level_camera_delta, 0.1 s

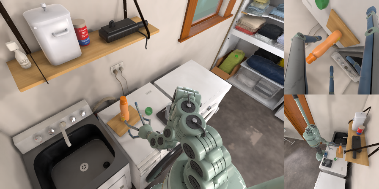R -29 979 555, -48 51 71, -83 -1 -56, 116, tips 0 -64 191, 138 -45 166, 38 52 191, -38 52 191, -139 -45 165. Camera 2060, 2 77 63, 100 -3 0

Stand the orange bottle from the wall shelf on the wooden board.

done
